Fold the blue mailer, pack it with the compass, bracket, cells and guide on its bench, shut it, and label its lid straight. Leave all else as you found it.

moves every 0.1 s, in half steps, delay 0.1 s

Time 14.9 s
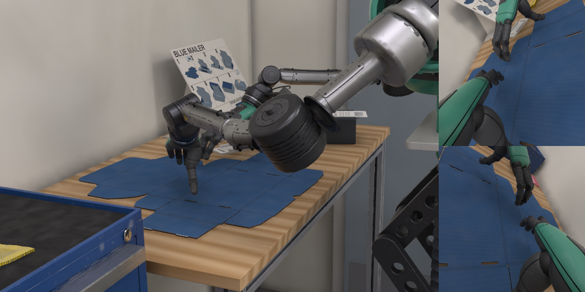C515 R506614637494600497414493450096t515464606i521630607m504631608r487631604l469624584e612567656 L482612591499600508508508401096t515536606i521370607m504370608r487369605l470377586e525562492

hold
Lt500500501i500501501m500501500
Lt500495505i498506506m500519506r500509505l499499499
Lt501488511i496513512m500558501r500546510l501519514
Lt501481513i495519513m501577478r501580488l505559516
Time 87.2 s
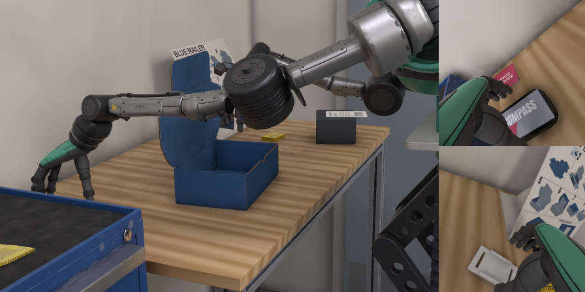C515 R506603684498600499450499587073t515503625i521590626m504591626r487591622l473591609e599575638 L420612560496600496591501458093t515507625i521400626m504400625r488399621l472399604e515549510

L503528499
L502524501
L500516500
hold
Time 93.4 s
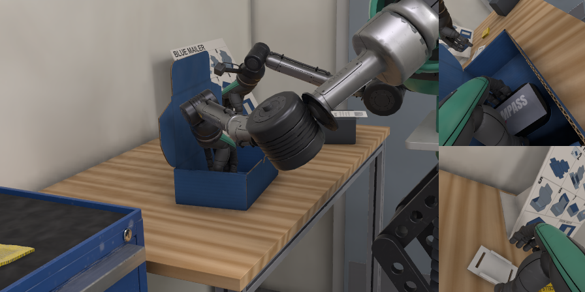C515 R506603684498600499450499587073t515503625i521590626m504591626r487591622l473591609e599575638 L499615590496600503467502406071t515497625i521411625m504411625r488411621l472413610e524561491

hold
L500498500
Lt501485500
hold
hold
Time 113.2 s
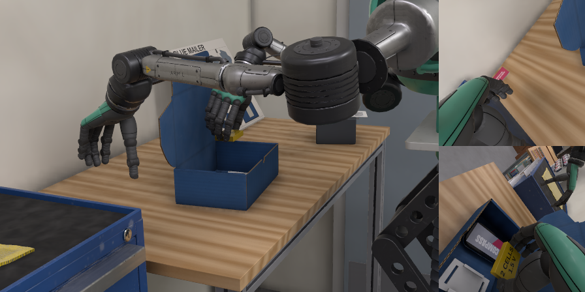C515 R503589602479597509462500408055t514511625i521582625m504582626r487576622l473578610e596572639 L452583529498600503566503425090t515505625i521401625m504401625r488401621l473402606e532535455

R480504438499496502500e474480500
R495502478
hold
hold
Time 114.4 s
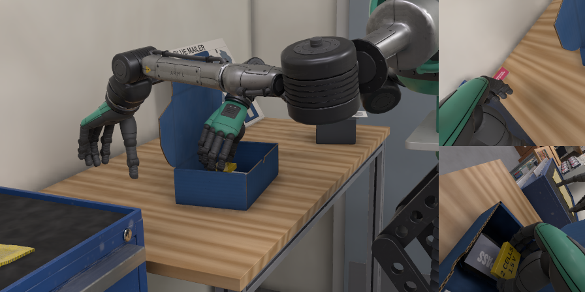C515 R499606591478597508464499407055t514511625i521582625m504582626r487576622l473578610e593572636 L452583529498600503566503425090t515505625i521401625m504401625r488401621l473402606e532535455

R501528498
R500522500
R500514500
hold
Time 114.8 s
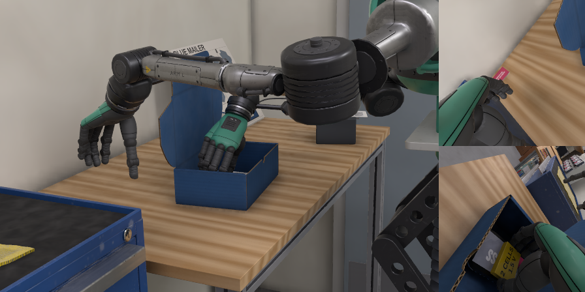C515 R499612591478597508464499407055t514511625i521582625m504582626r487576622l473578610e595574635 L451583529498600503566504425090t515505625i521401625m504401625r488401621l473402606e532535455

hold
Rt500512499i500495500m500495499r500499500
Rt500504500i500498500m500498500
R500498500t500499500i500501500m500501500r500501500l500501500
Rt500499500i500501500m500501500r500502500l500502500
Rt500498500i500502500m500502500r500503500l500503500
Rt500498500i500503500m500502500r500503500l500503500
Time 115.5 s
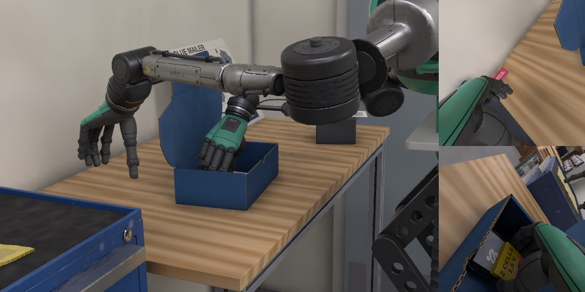C515 R499612591478597508464499407059t514509625i521583625m504583626r487578622l473580610e595574635 L451583529498600503566503425090t515505625i521401625m504401625r488401621l473402606e532535455

Rt500495500i500505500m500505500r500507500l500507500
Rt500494500i500506500m500507500r500512500l500510499
Rl500508498
Rt501498500l500505499
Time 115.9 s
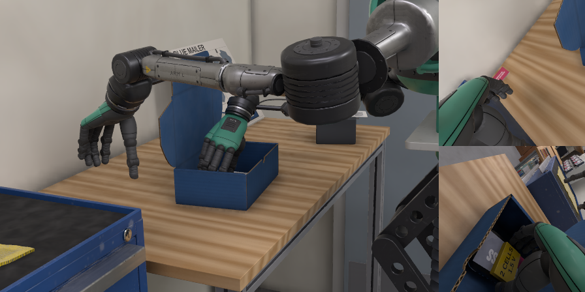C515 R499612591478597508464499407070t514504625i521589625m504589626r487588622l473590609e595574635 L452583529498600503566504425090t515505625i521401625m504401625r488401621l473402606e532535455

Ri500501500
hold
hold
R502498501
R502496501
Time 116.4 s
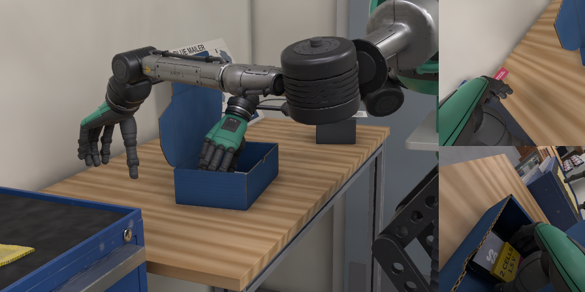C515 R499612591478597508464499407073t515503625i521591625m504591626r487591622l472593608e595574635 L452583529498600503566503425090t515505625i521401625m504401625r488401621l473402606e532535455

R500488500
R500478500
R500456500
R502432501
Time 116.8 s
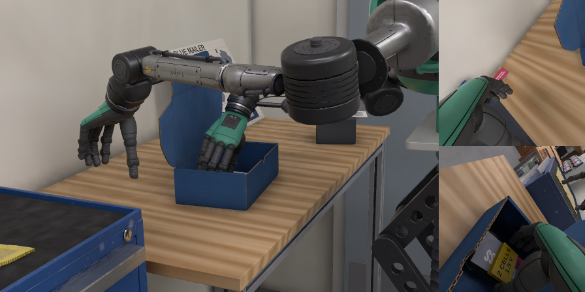C515 R499609591478597508464499407073t515503625i521591625m504591626r487591622l472593608e594574635 L452583529498600503566503425090t515505625i521401625m504401625r488401621l473402606e532535455

R500410500
R500408500
R500440500
R500478500
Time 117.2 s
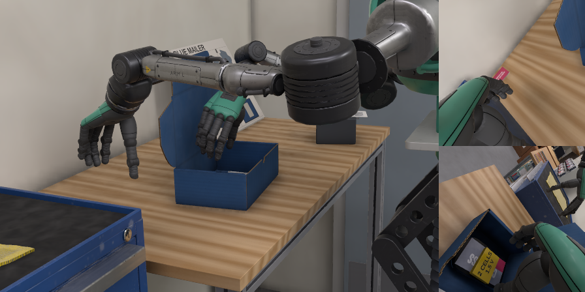C515 R499592591477597508464499407073t515503625i521591625m504591626r487591622l472593608e591569637 L452583529498600503566504425090t515505625i521401625m504401625r488401621l473402606e532535455

hold
R500500500
R505500508500502500500t500502500i500497500m500497500r500497500l500494501
R524500544497504498500t500507500i500491500m500492500r500492500l500488501
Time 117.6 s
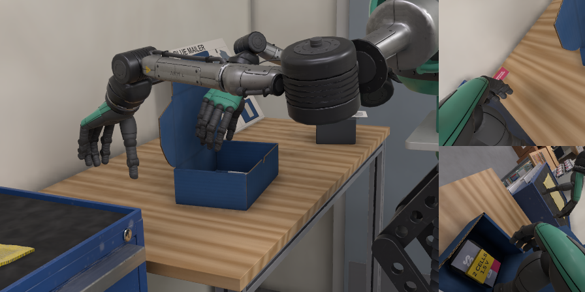C515 R499590591478597508464499407073t515503625i521590625m504591626r487591622l473592608e590569638 L451583529498600503566503425090t515505625i521401625m504401625r488401621l473402606e532535455

R547498584493508493500t500511500i500488500m500488500r500488500l500486501
R559498606489510491500t500510500i500488500m500488500r500488500l500495500
R560498607489510491500t500510500i500495500m500495500r500495500l500496500
R559500606489510491500t500503500i500496500m500495500r500496500
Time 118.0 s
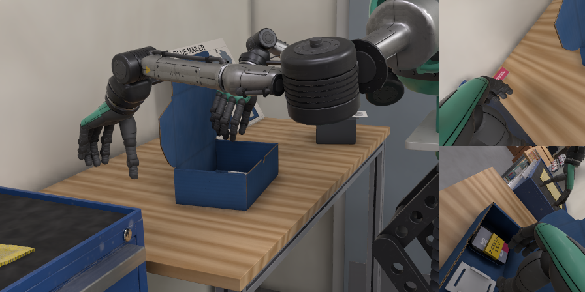C515 R509589609482598503458496409049t515514625i521577625m504578626r487578622l473579609e599570645 L452583529498600503566504425090t515505625i521401625m504401625r488401621l473402606e532535455

R559500606489510491500t500503500
R559498606490508489500
R559498606490508489500t500507499i500496500m500497499
R558500607490510489500t500502500i500499500m500500499
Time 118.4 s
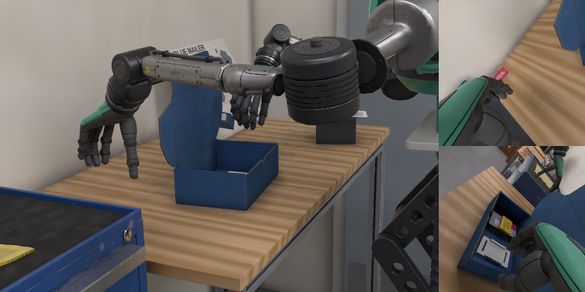C515 R521589631489599497452492413041t515518625i521574625m504574626r487575622l473577609e612569655 L451583529498600503566504425090t515505625i521401625m504401625r488401621l473402606e532535455

R555500601491510492500i500501500m500501500
R536500563494506494500
R512498522i500501500
hold
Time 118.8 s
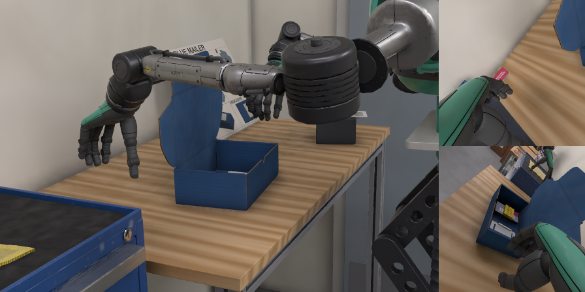C515 R530589648493599492447489416040t515520625i521574625m504574625r487575622l473577609e622566660 L452583530498600503566504425090t515505625i521401625m504401625r488401621l473402606e532535455

hold
hold
hold
B500502497
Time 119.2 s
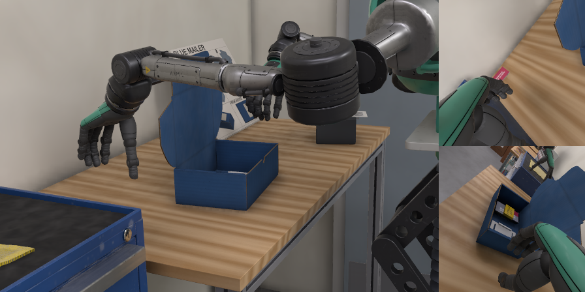C515 R530589648494600492447490416040t515520625i521574625m504574625r487575622l473577609e622565660 L451583529498600503566503425090t515505625i521401625m504401625r488401621l473402606e532535455

B500506487
B501512472
B502518458
B502524446
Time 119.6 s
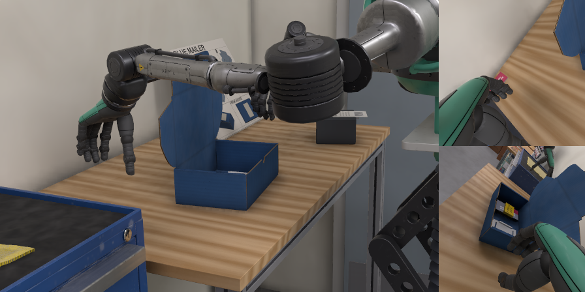C515 R534589649493599493442490419040t515520625i521574625m504574625r487575622l473577609e625565658 L449582536498600503562504421090t515505625i521401625m504401625r488401621l473402606e527535457

B503528436
B504531429
B504532426
B503532426
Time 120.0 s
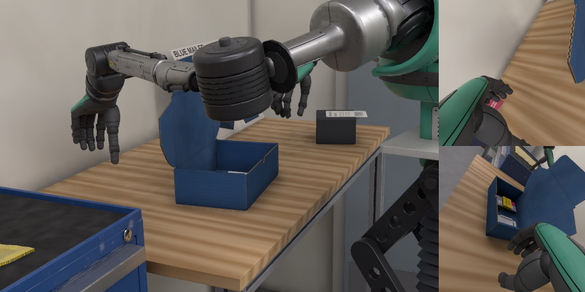C515 R547589652492599494428490432040t515520625i521574625m504574625r487575622l473577609e637565644 L441583557498600503545504411090t515505625i521401625m504401625r488401621l473402606e504535464

B503531429
B503528436
B502524445
B502519457
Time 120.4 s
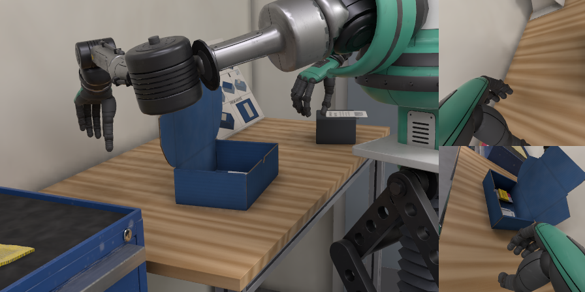C515 R561589652491600496414490449040t515520625i521574625m504574625r487575622l473577609e649565623 L438583583499600503525503403090t515505625i521401625m504401625r488401621l473402606e476535481

B501513471
B500506486
hold
hold
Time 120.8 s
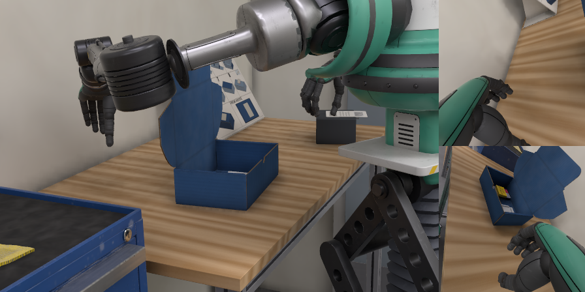C515 R565589652491600497412490454040t515520625i521574625m504574625r487575622l473577609e651565617 L438583589499600503520503402090t515505625i521401625m504401625r488401621l473402606e471535485

hold
hold
hold
hold
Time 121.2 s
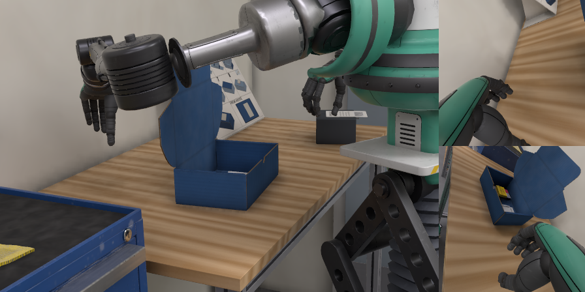C515 R565589652491600497412490454040t515520625i521574625m504574625r487575622l473577609e651565617 L438583589499600503520503402090t515505625i521401625m504401625r488401621l473402606e471535485

hold
hold
hold
Lt500501500i500499500m500499500r500504501l500499500
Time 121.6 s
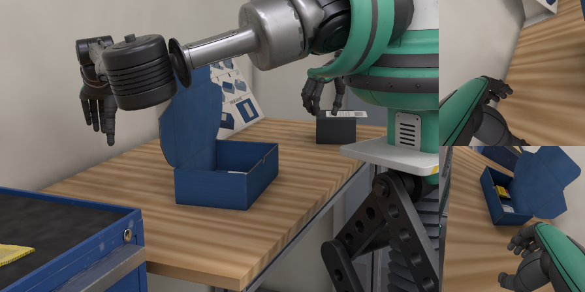C515 R565589652491600497412490454040t515520625i521574625m504574625r487575622l473577609e651565618 L438583589499600503520504402090t515505625i521401625m504401625r488401621l473402606e471535485

Lt500503499i501496499m501497500r500528496l501513504
Lt500505499i502494499m502494500r501553476l505543498
Lt500506499m502494500r502550451l507557473
Lr504525454l505540452
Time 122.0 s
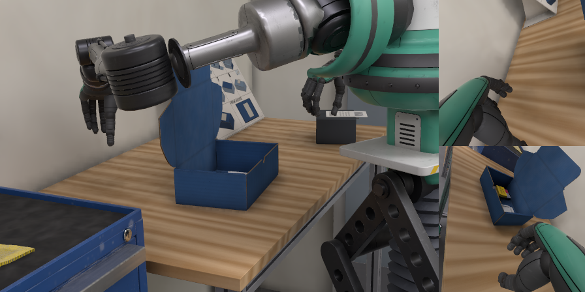C515 R565589652491600497412490454040t515520625i521574625m504574625r487575622l473577609e651565618 L438583589499600503520504402096t515511623i523395624m506396625r489454595l476448601e471535485

Lr501506475l503512461
Ll500499481
Lr500500498
Lr500500496l500500497
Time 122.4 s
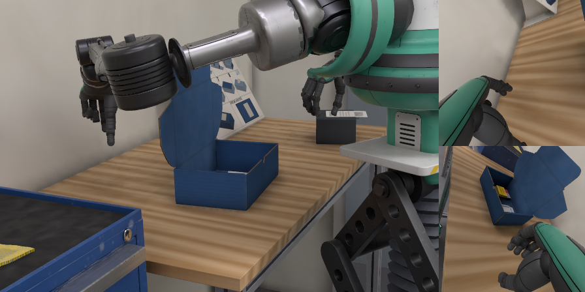C515 R565589652491600497412490454040t515520625i521574625m504574625r487575622l473577609e651565618 L438583589499600503520504402096t515512623i523395624m506394625r490460570l479461562e471535485

Lr500500498
L489504495500494500500t500492502i501506501m500504500r500500498
L457520482498478499500i501507501m500505500
L426536468498462499500m500505500
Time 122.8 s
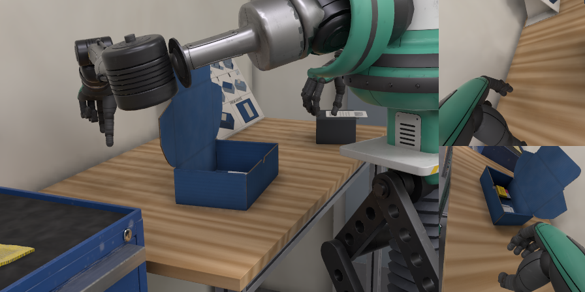C515 R565589652491600497412490454040t515520625i521574625m504574625r487575622l473577609e651565618 L436584588499600503523503403096t516508624i524399625m506396625r490460567l478461559e471535485

L413544462498454499500t499498500i500501500m501500500r500500499
L411544461498452499500t500494501i499502501m500502500r500500498
L411542461497452501500t500500499i499500500m500503500r500500499
L412542463497452501500t500497500i500503500
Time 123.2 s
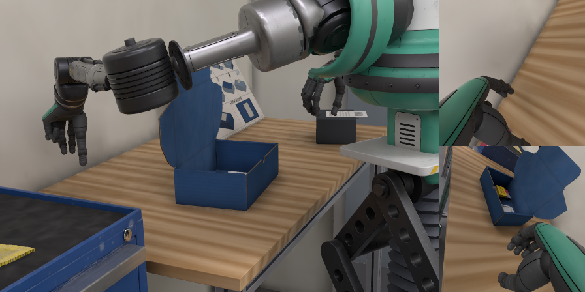C515 R565589652491600497412490454040t515520625i521574625m504574625r487575622l473577609e651565618 L418593580500600502554501416087t515502625i523402626m506400625r490460565l478461559e471536485

L412542463499452502500t500503499i500499499m500501500r500500501
L412544463499454502500
L411542461497454501500i500498500
L423536465497458501500t500501500
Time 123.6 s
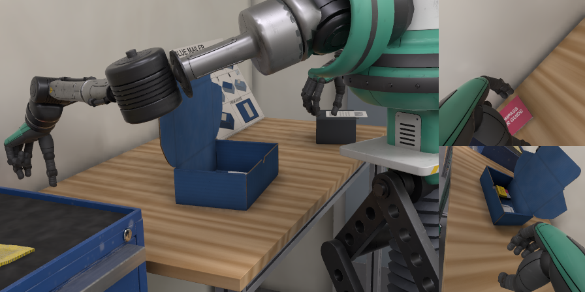C515 R565589652491600497412490454040t515520625i521574625m504574625r487575622l473577609e651565618 L399602572500600501579500439088t515504624i523402625m506402625r490460566l478461559e471541490

L455522481499476502500
L486506496499492502500
L500498500
hold
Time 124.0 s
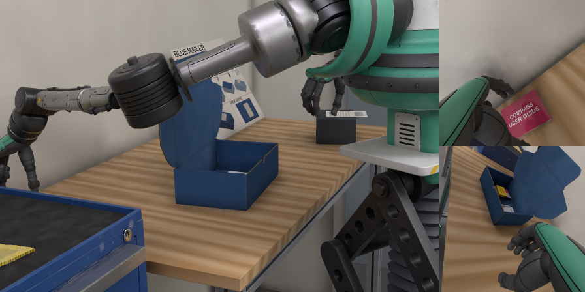C515 R565589652491600497412490454040t515520625i521574625m504574625r487575622l473577609e651565618 L391606568501600500587499451088t515505624i523401625m506402625r490460566l478461559e471544496

L497510501
L486544508
L480566513
L488554511
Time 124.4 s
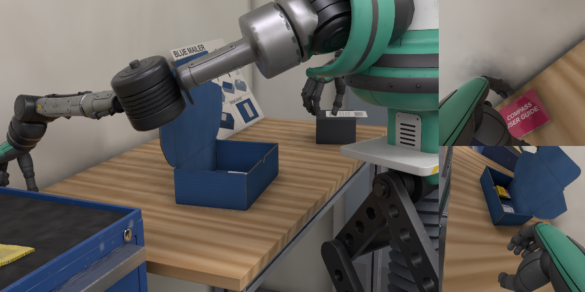C515 R565589652491600497412490454040t515520625i521574625m504574625r487575622l473577609e651565618 L390611569501600500587499451088t515505624i523401626m506402625r490460566l478461559e472546499

L495528504
L500516500
L501512498
L502512497
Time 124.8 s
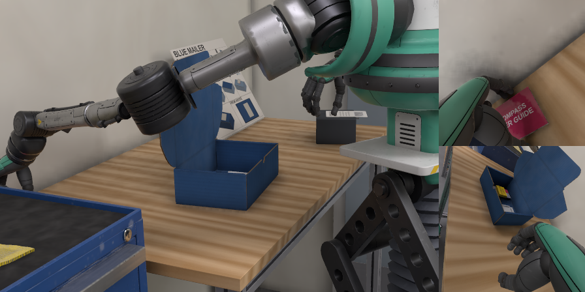C515 R565589652491599497412490454040t515520625i521574625m504574625r487575622l473577609e651565618 L388617570500600500587501451088t515505624i523401626m506402625r490460566l478461559e473549506

hold
hold
Lt500495500i500503500m500505501
Lt500494500i500505500m500506501
hold
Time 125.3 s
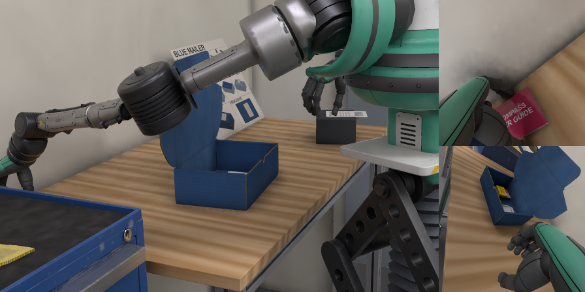C515 R566589652491599497412490454040t515520625i521574625m504574625r487575622l473577609e651565618 L388617570499600501587502451084t515502624i523404626m506402625r490460566l478461559e473549505

Lt500494500i500504500
Li500504500
Li500504500
hold
Lt500495500i500501500m500503500r500500499
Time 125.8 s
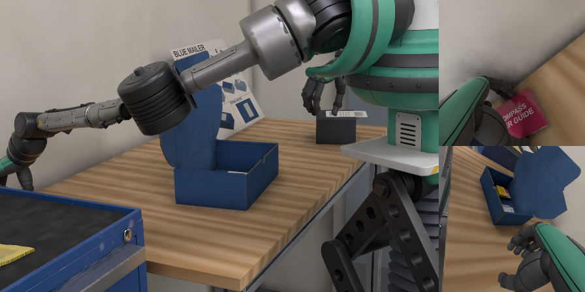C515 R565589652491599497412490454040t515520625i521574625m504574625r487575622l473577609e651565618 L388617570499600501587501451077t515497624i523410626m507403625r490460566l478461559e473549505

Lt500490500i500503500m500506500r500500497l501500498
Lt500489500
Lt500492501r500500497l501500497
L501508498t500492500i500505500m500504500r500500497
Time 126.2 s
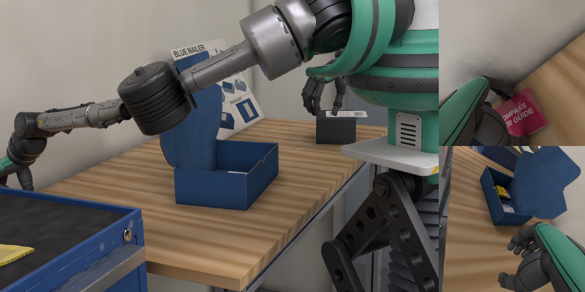C515 R566589652491599497412490454040t515520625i521574625m504574625r487575622l473577609e651565618 L388617570499600501587501451071t515494624i523409625m507406624r490460564l479461557e473549505

Lm500504501r500500497l500500498
Lt500495500i500504500m500502501l500499498
Lt500496500m500500501r500499498
Lt501498500i500503500r500499500
Ll500500501
L504510493498506499500t501499500m500499500r500500502l500500502
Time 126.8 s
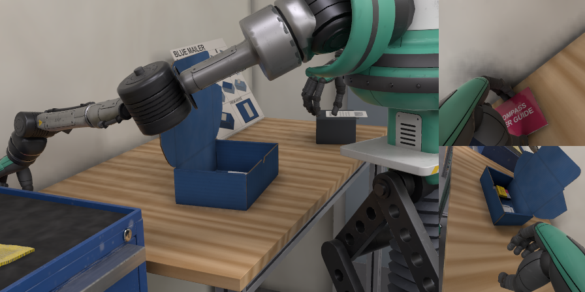C515 R565589652491599497412490454040t515520625i521574625m504574625r487575622l473577609e651565618 L388617570499600500587501451070t515493624i524409625m507408625r490459560l479460554e473549505

L513510475498522499500i500502500r500500502
L523508463499538497500r500500502l501501502
L538508465499546497500t498499501r500500502e498488440
L552508478499546497500l500500502
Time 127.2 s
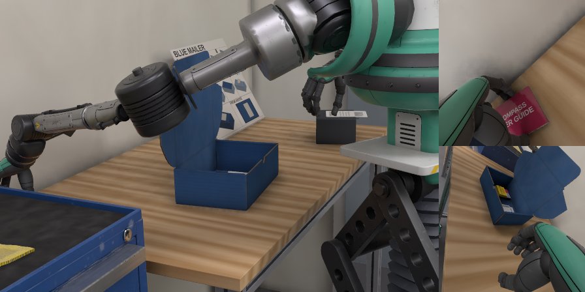C515 R565589652491599496412490454040t515520625i521574625m504574625r487575622l473577609e651565618 L391617565499600500577501436072t517493624i524409625m506405624r490459563l479461557e473548496

L569508489499542497500t499499500r500500501l500500501
L578508497501536498500i499504501r500500501
L582508502501532498500t503496500i499506501m500503501
L583508503499528497500t503497501i499504501r500500498l500500499
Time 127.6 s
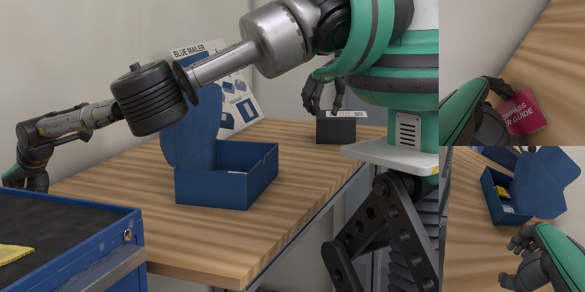C515 R565589652491599497412490454040t515520625i521574625m504574625r487575622l473577609e651565618 L403617564499600500558501419071t513493624i524409625m506406625r490460564l479461558e473545487

L583508503499522497500t503497500m500501500l500500498
L583508503499520497500
L583508503499518497500t502494500i500507500m500502500
L583506500499516497500i500505500r500499498l500499498
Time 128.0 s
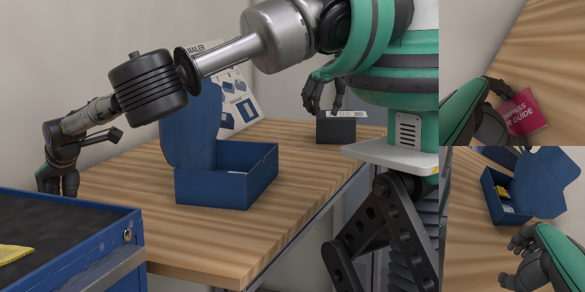C515 R565589652491599497412490454040t515520625i521574625m504574625r487575622l473577609e651565618 L422617565498600500542501409070t514493624i523409626m506408625r490460562l478461556e474538477

L583506500499516497500t503496500i500504500m500501500
L583506500499516497500t503497500i500503500m500499500
L584506498499514497500t502498500i500503500l501500500
L584506498499512497500r500500501l501500501
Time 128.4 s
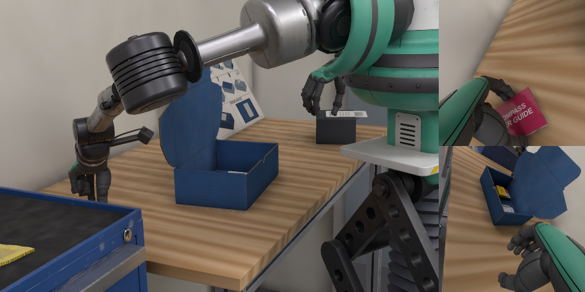C515 R565589652491600497412490454040t515520625i521574625m504574625r487575622l473577609e651565618 L436617566499600500533501405070t515493624i523410625m506408625r490459561l478460555e475534473

L582506497499512497500t501498500i500502500r500501502l501501502
L573506496499510497500
L544506497498506499500t501499500m500499500r500500502l500500502
hold
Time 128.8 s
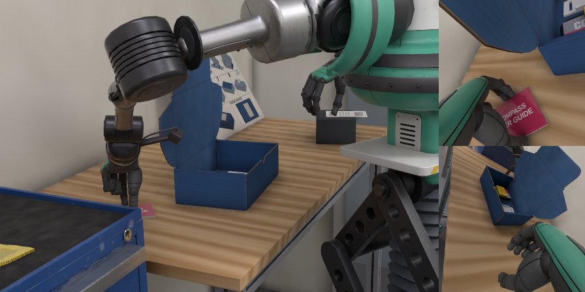C515 R565589652491600497412490454040t515520625i521574625m504574625r487575622l473577609e651565618 L453617566499600501524501403071t515494624i523409625m506407625r491460562l479461556e475528471

L506506499r499500502l500500501
hold
Ll500500501
L503506502m501500501l500500501 B500500501
L502506504499502497500 B499499503
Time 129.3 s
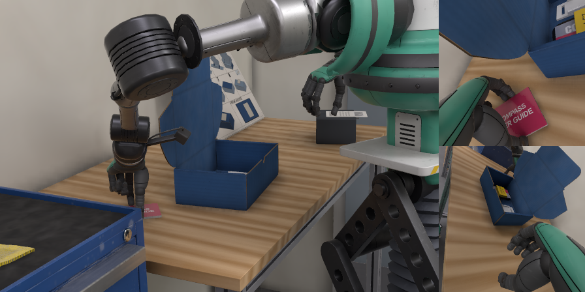C515 R565589652491600497412490454040t515520625i521574625m504574625r487575622l473577609e651565618 L454617566499600500524501403071t515494624i523410625m506407625r490459564l479461558e475528471

L502506508 B499498505
L503506511498504499500 B499498506
L502506515 B498497508
L500506519498504499500 B498496510
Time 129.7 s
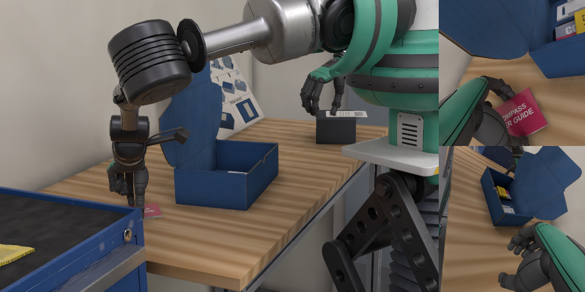C515 R564589652491599497412490453040t515520625i521574625m504574625r487575622l473577609e650565618 L454617566499600501524501403071t515495624i523410625m506407625r490459565l479461559e476530470

L502506520498506499500 B498496512
L501506524498506499500 B497495513
L499506528498506499500 B496494515
L500506531498508499500 B496494517
